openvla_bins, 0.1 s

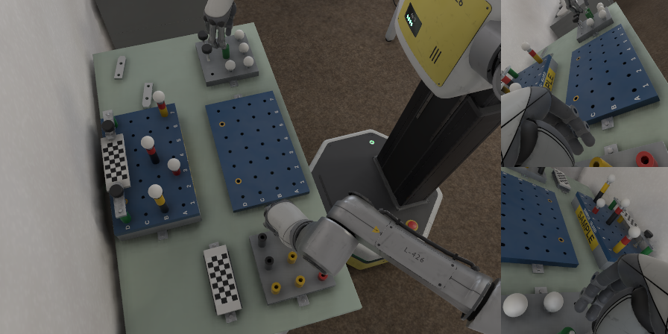R -74 -368 1146, 0 46 89, -42 80 -42, 36, tips 14 24 135, 26 76 135, 6 76 135, -11 43 71. L 80 142 903, 0 46 89, 57 73 -37, 31, tips 15 -27 134, 26 -75 135, 6 -74 135, -11 -44 71. Base. Camera 946, 0 -46 -89

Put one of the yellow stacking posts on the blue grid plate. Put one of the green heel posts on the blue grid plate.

128 131 134 128 128 128 71 128 129 128 128 128 128 128 128 128 128 128 128 128 131 132 128 128 127 62 128 125 128 128 130 128 128 130 128 128 128 128 128 128 128
